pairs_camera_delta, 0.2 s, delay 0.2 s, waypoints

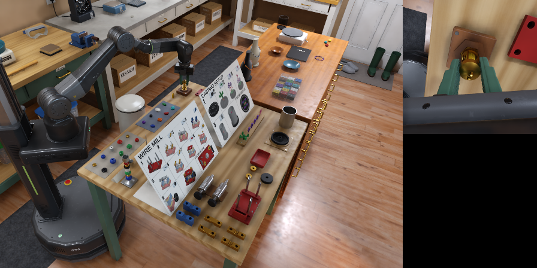R -102 -310 1821, -5 74 67, 98 15 -9, 27. Base. Camera 1064, 5 -74 -67

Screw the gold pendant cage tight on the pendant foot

position x=+0 y=+0 z=+0 rotation rx=-0.1 ry=-0.3 rz=+0.1 grip=+10 | base forward=+0 left=+0 turn_left=+0.0
